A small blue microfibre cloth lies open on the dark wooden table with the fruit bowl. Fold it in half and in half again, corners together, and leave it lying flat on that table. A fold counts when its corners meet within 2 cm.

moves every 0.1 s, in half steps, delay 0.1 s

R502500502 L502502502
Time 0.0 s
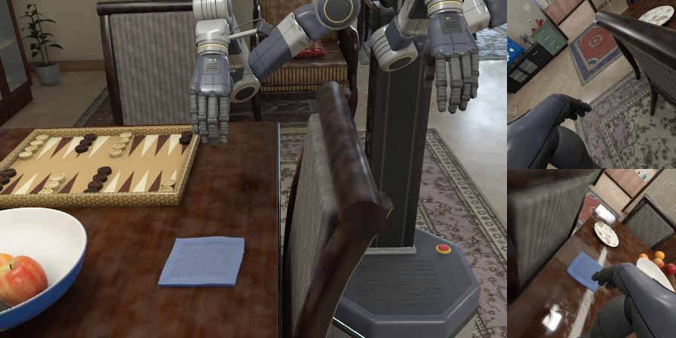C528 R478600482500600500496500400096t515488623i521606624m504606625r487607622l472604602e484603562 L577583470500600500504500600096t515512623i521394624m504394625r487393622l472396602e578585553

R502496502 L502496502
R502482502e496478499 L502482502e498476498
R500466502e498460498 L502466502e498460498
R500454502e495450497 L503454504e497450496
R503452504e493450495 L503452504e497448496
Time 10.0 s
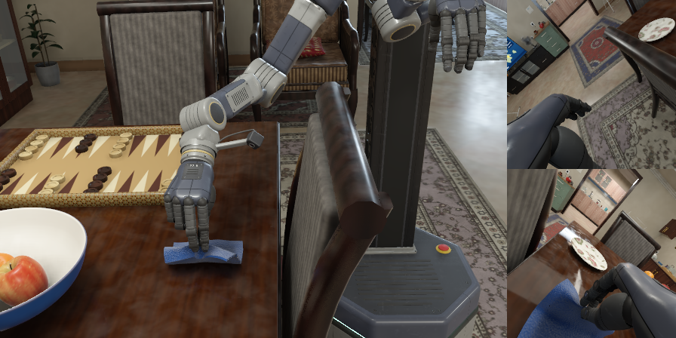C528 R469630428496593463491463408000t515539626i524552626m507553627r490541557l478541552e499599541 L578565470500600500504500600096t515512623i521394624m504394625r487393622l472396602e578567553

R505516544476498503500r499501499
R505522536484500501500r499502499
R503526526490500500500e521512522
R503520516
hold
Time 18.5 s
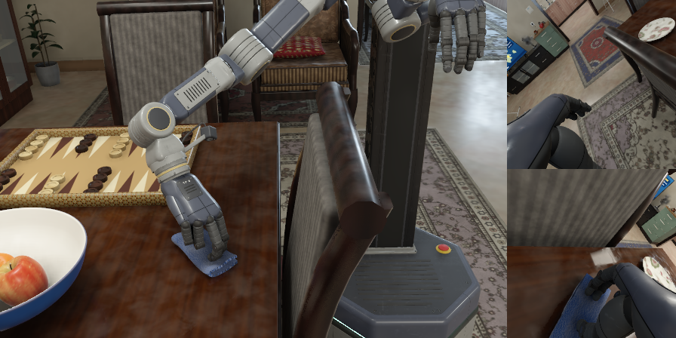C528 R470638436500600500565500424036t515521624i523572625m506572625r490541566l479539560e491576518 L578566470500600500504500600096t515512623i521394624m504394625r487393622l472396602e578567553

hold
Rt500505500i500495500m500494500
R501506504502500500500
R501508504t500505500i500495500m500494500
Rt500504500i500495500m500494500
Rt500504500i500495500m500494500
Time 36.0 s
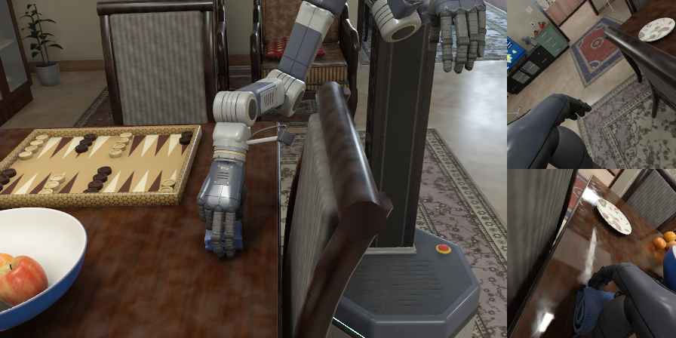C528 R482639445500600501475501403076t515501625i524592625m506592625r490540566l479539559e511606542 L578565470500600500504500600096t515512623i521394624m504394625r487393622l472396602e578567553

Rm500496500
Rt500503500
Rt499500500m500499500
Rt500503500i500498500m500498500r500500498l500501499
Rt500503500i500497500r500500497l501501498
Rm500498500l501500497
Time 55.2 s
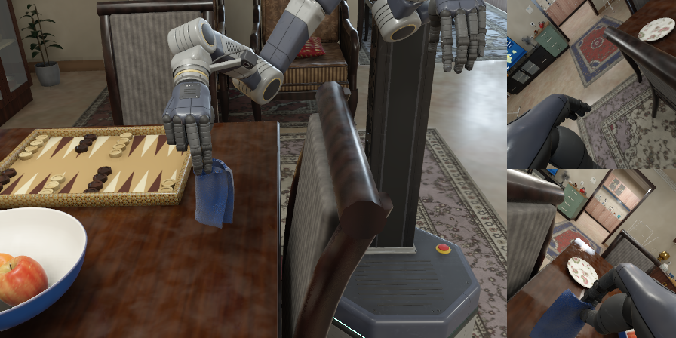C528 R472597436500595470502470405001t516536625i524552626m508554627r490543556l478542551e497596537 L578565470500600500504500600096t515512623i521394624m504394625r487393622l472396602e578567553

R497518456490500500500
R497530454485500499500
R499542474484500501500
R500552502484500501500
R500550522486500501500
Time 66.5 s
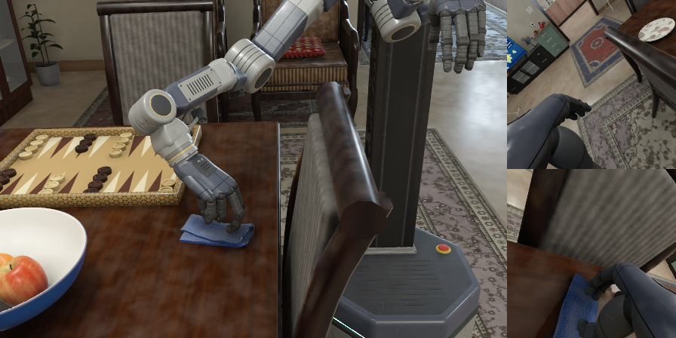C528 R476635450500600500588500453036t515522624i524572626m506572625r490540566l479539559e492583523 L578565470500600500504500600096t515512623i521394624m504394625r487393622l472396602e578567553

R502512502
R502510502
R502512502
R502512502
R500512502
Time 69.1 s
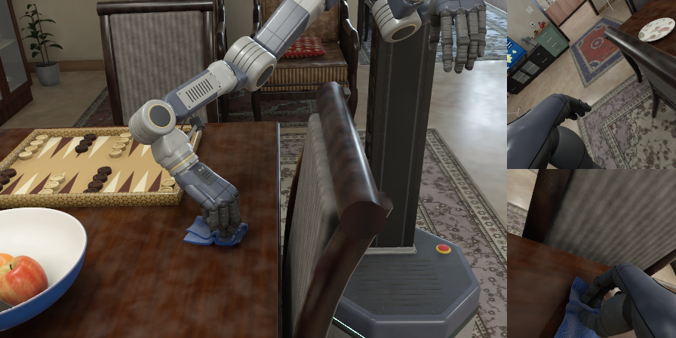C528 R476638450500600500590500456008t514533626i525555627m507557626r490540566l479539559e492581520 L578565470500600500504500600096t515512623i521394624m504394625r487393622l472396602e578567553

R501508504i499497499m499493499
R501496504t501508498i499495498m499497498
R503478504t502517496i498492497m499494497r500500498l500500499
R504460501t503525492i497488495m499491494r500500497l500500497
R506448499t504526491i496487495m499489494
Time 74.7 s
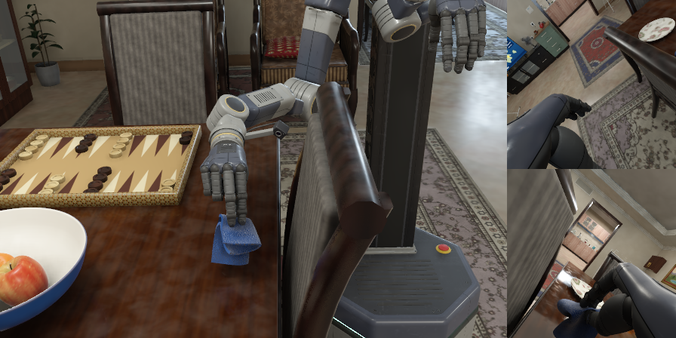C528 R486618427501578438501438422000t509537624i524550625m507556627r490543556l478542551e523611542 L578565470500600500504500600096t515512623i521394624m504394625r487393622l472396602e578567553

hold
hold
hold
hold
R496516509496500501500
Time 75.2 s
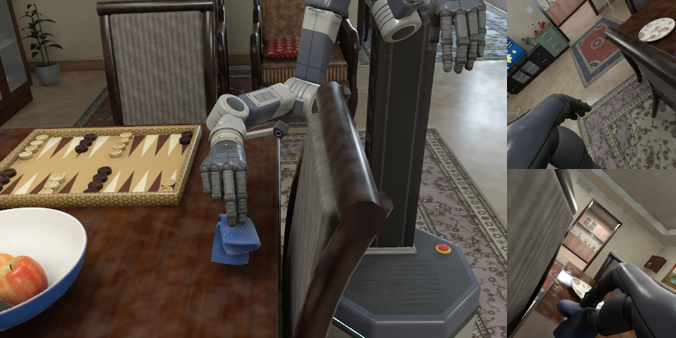C528 R485617427501578438501438422000t509537624i524550625m507556627r490543556l478542551e522611542 L578565470500600500504500600096t515512623i521394624m504394625r487393622l472396602e578567553

R489532516492500500500
R482538522494500499500
R478534523496500501500
R477532525
R475532528
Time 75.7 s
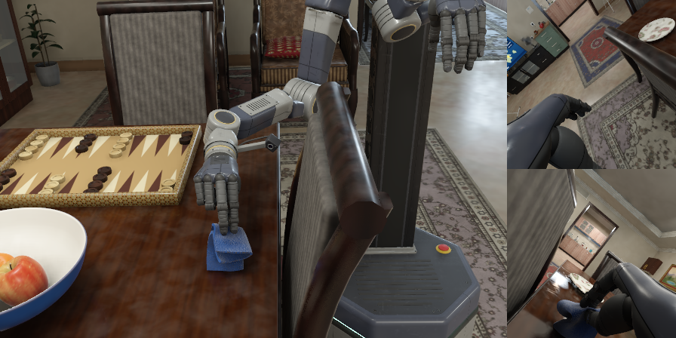C528 R481625431501575434501434425000t509537624i524550626m507556627r490543556l478542551e524612545 L578565470500600500504500600096t515512623i521394624m504394625r487393622l472396602e578567553

R471528528
R471526528
R471526528
R471524528
R471520528
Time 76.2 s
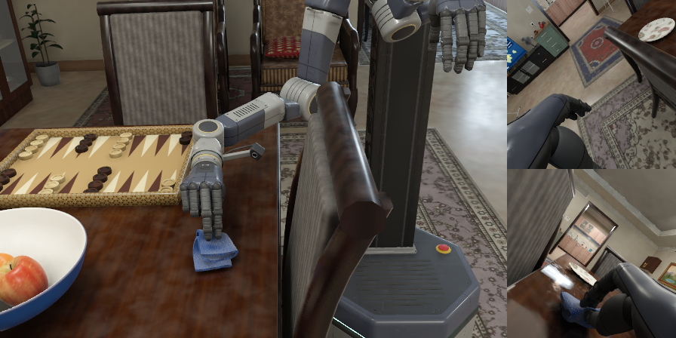C528 R473633439501575434501434425000t509537624i524550625m507556627r490543556l478542551e524612546 L578565470500600500504500600096t515512623i521394624m504394625r487393622l472396602e578567553

R477518525
R487512515
hold
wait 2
Rt508521492i498491496m499488493r500500501l500500501
Rt507507497i500502499m499498496r500499502l501499504
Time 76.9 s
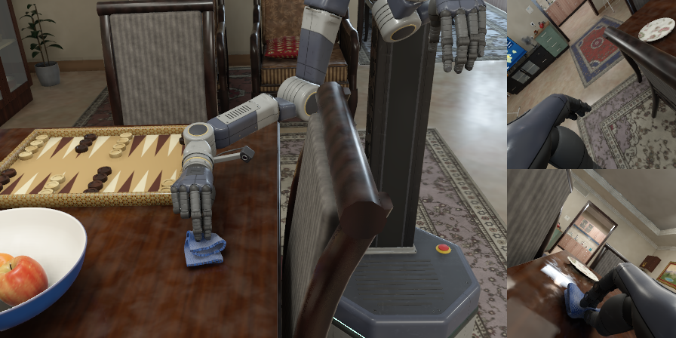C528 R468636443501576434501434425000t509537624i524550625m507556627r490543556l478542551e522612546 L578565470500600500504500600096t515512623i521394624m504394625r487393622l472396602e578567553

Rt506492500i500513501m499509498r500498505l501498506
Rt506487501i500518501m499513499r500498508l501498507
Rt505485501i499516500m500513500
Rt501491500i499510499m500507500r500499505l500499503
Rt500497500i499503499m500501500r500500502
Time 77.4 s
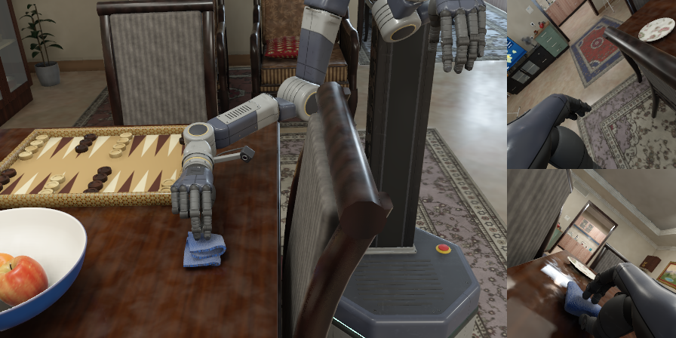C528 R468636443501576434501434424026t515527624i524567626m506568625r490541564l479540558e522612546 L578565470500600500504500600096t515512623i521394624m504394625r487393622l472396602e578567553

hold
Rt500501500i500499500
R502498502
R502496502
hold
R500498500
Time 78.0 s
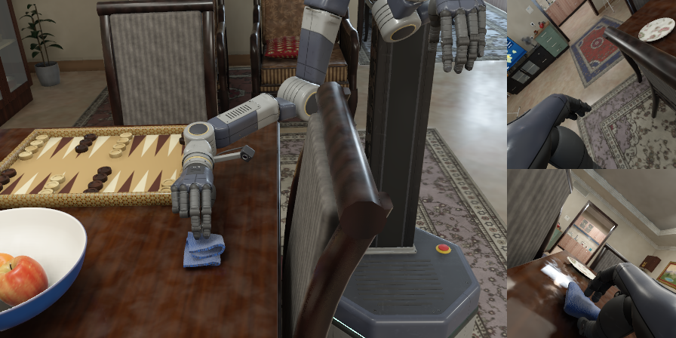C528 R468636443501575434501434425030t515524624i523570625m506569625r490541566l478539559e522612546 L578565470500600500504500600096t515512623i521394624m504394625r487393622l472396602e578567553

R500498500
R502494500506500501500
R502490500520500500500
R502486500533500501500
R502484502541500502500
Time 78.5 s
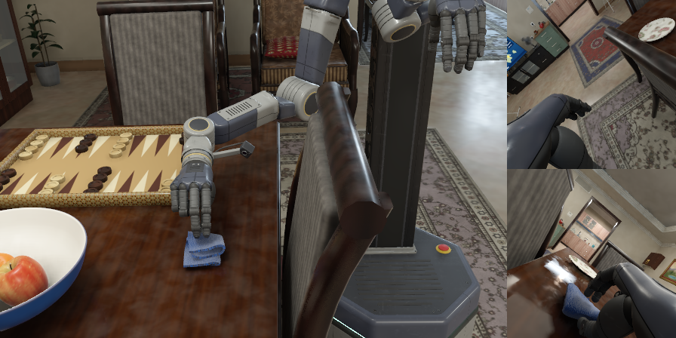C528 R468634443501582443501443418030t515524624i523570625m506569625r490541566l478539559e520611545 L578565470500600500504500600096t515512623i521394624m504394625r487393622l472396602e578567553

R501482504541500500500
R501484504535500501500
R501488504525500501500
R501494504512500500500
hold
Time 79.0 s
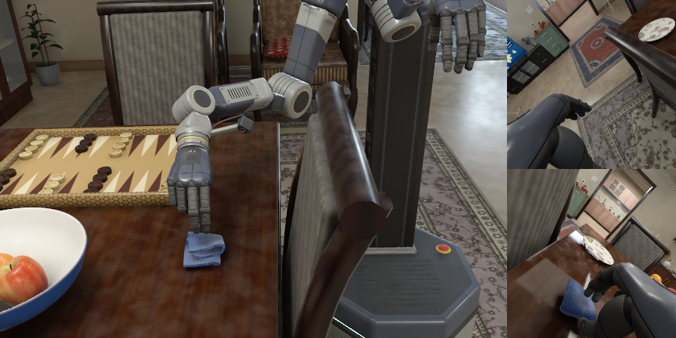C528 R468631444500595470502470405030t515524624i523570625m506569625r490541566l478539559e513607542 L578565470500600500504500600096t515512623i521394624m504394625r487393622l472396602e578567553

hold
hold
R509512504486500501500
R516524507471500500500
R515528501477500498500
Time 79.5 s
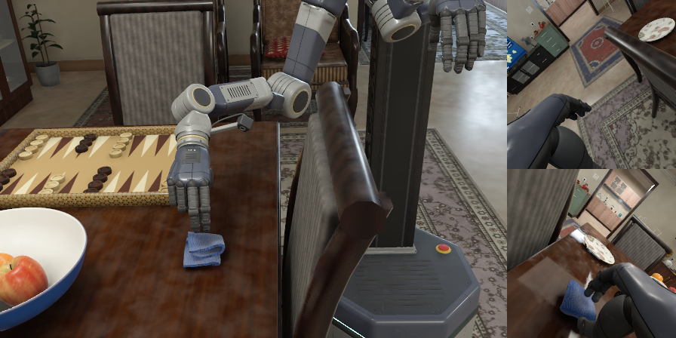C528 R469631444501594467502467406030t515524624i523570625m506569625r490541566l478539559e515608543 L578565470500600500504500600096t515512623i521394624m504394625r487393622l472396602e578567553

R510524490490502500500
R505512485496500501500
R502500489e487494498
R498492492
R498490492
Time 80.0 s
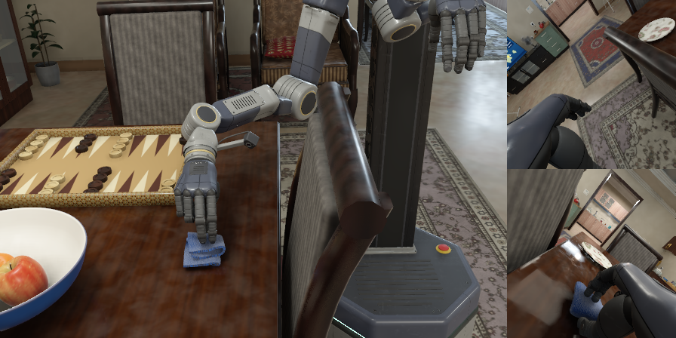C528 R471636442501590457502457410030t515524624i523570625m506569625r490541566l478539559e517610544 L578565470500600500504500600096t515512623i521394624m504394625r487393622l472396602e578567553

R500490492
R500490492
hold
hold
hold
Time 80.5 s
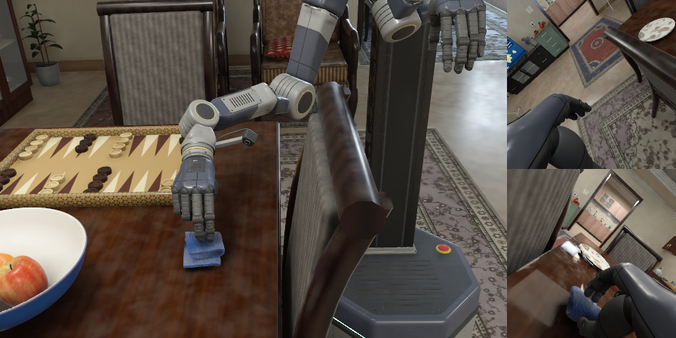C528 R470633440501590457502457410030t515524624i523570625m506569625r490541566l478539559e516609543 L578565470500600500504500600096t515512623i521394624m504394625r487393622l472396602e578567553

hold
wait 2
R501500506485500499500t500504500i500495500m500495500
R502500512471500500500
R501502516467500500500t500504500i500495500m500495500
R501502514469500500500t500504500i500495500m500496500
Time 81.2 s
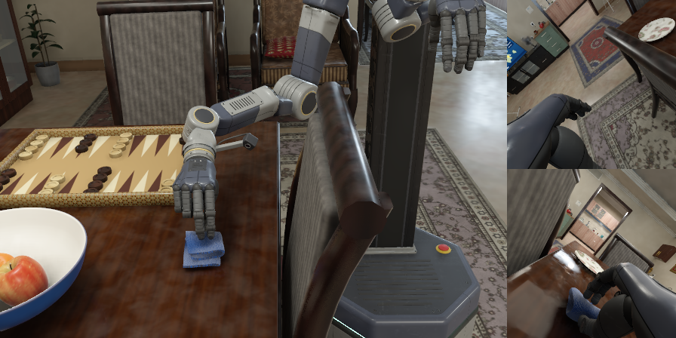C528 R471633441501583445502445417023t515527624i523565625m506565625r490541566l478539559e519610545 L578565470500600500504500600096t515512623i521394624m504394625r487393622l472396602e578567553

R500504512475500499500
R502506508484500499500t499501500i500499500m500499500
R501504506i500499500m500499500
R501502504498500500500t500501500r500500499l500500499
Rt500501500m500499500
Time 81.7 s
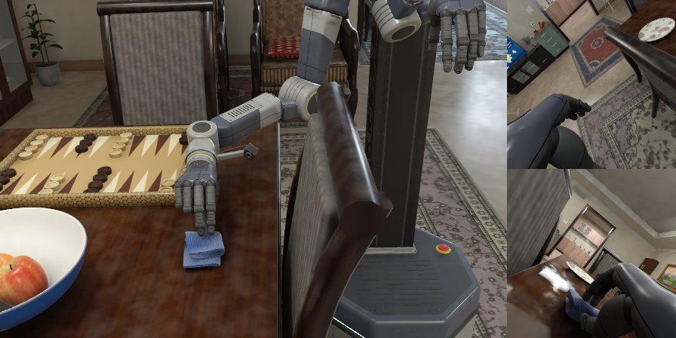C528 R470633442501573432502432427016t515530624i524561626m506562626r490541565l478539559e523612547 L578565470500600500504500600096t515512623i521394624m504394625r487393622l472396602e578567553

Rm500498500
Rt500501500i500499500
hold
R502500502502500500500t500501500i500499500
R502500500510500500500t500501500i500499500
R501500496521500502500m500499500
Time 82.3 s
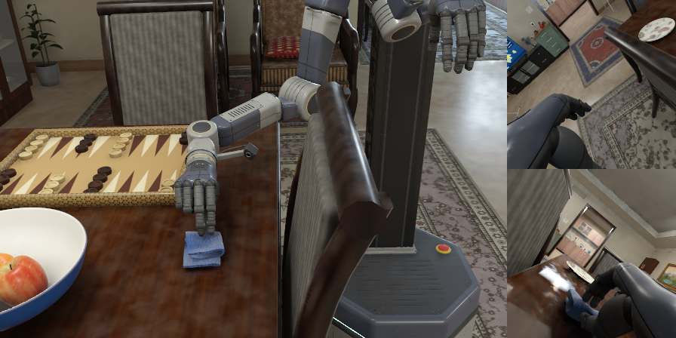C528 R470634442501576435501435424013t515531624i524560626m506560626r490540565l478539559e523612547 L578565470500600500504500600096t515512623i521394624m504394625r487393622l472396602e578567553

R501500494531500502500
R501500494535500501500i500499500
R499498494535500501500
R500500492537500501500t500501500
R500500492537500501500m500499500
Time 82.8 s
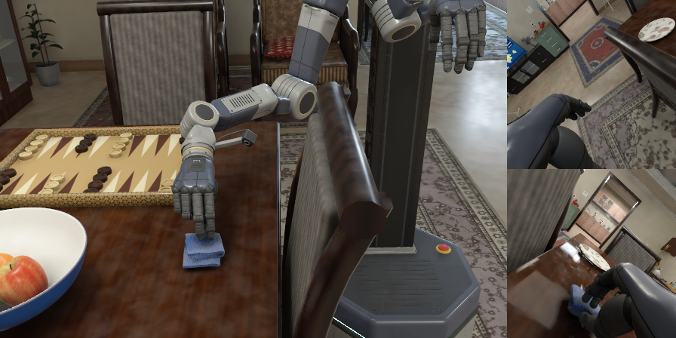C528 R470634441501591459502459409012t515532624i524559626m506559626r490540565l478539559e517610544 L578565470500600500504500600096t515512623i521394624m504394625r487393622l472396602e578567553

R501502494537500501500
R501502494537502501500i500499500
R501502494535502501500
R501502496533500501500t500501500
R501502496529498500500m500499500
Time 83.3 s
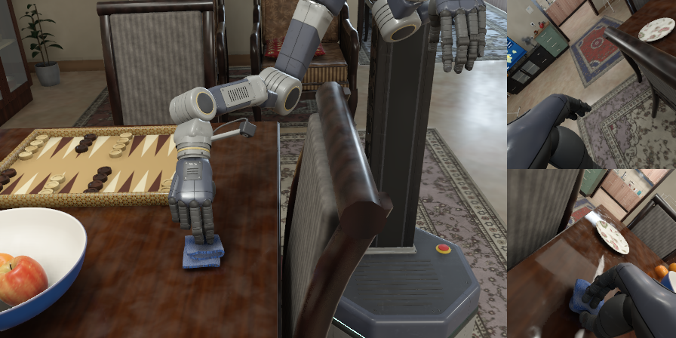C528 R470635440500600492501492400010t515532624i524558626m506558626r490540565l478539559e508603535 L578565470500600500504500600096t515512623i521394624m504394625r487393622l472396602e578567553

R501502496523500502500
R502502498515500501500i500499500
R502502502508500500500t500501500
hold
Rm500499500
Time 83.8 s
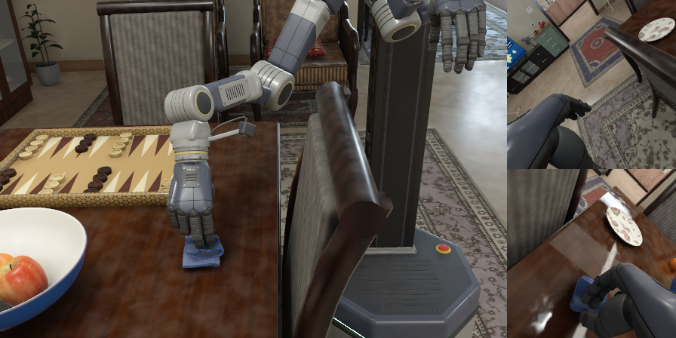C528 R470635440500600509501509400009t515533625i524557626m506557626r490540565l478539559e503596528 L578565470500600500504500600096t515512623i521394624m504394625r487393622l472396602e578567553

hold
Rt500501500
R500502502498500500500i500501500m500501500r500500501l501500501
R498502500496500501500t500498500i500504500m500505500
R498502500t500497500i500506500m500507500
R500502500496500501500i500506500m500507500
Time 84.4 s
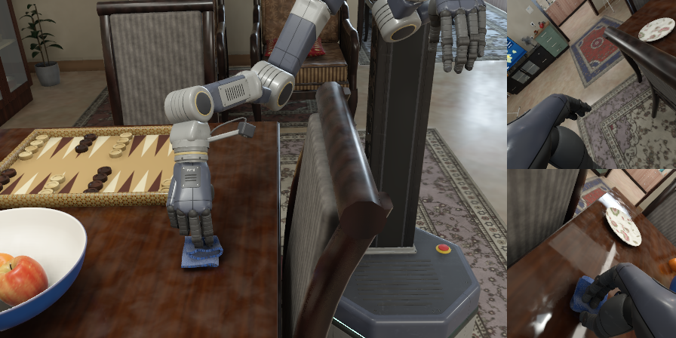C528 R469636440500600507502507400014t515532625i523560626m506560625r490540566l479539559e503597529 L578565470500600500504500600096t515512623i521394624m504394625r487393622l472396602e578567553

R500502498496500499500t500498500i500505500m500505500
R498502498496500499500m500504500
hold
hold
Rm501501501
hold
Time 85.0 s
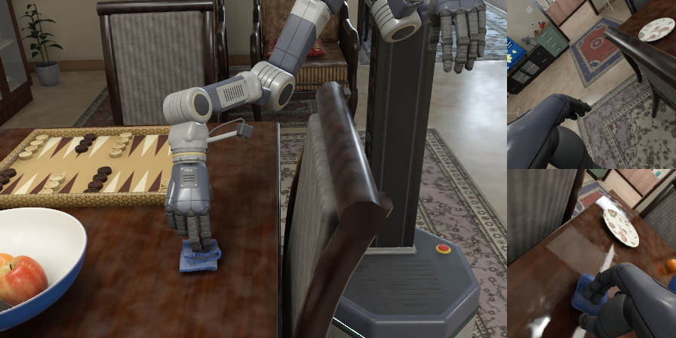C528 R469636439500600504502504400020t515530625i524565625m506565625r490540566l479539559e503597529 L578565470500600500504500600096t515512623i521394624m504394625r487393622l472396602e578567553

R502498502m501500501
R502484502496500501500e491496504
R501470504490500500500i501500500m500499500
R501466514475500499500i500499500
R501466524461500500500
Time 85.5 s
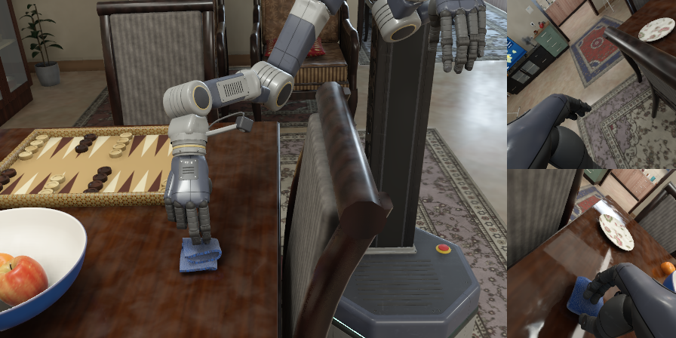C528 R469632440500600498502498400020t515530625i524565625m507565626r490540566l479539559e503598531 L578566470500600500504500600096t515512623i521394624m504394625r487393622l472396602e578567553

R502478528459500500500
R499490527467500499500m499499500
R499498516482500500500
hold
hold
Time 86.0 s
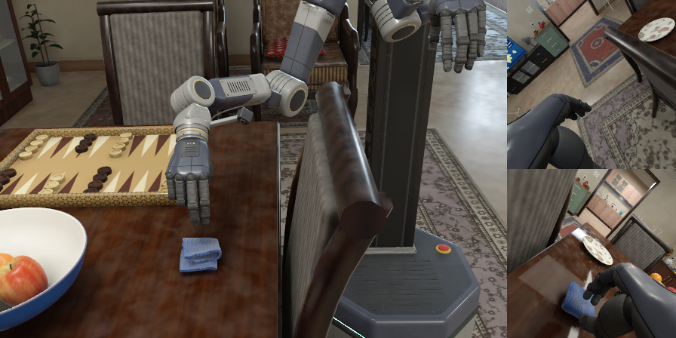C528 R468627444500596471501471404019t515530625i524564625m506564626r490540566l479539559e511607542 L578565470500600500504500600096t515512623i521394624m504394625r487393622l472396602e578567553

hold
R509510502485498499500t500496500i500503500m500504500
R515518503471498498500t500494500i500505500m500506500
R518528500463500499500t500495500
R518534496461500500500
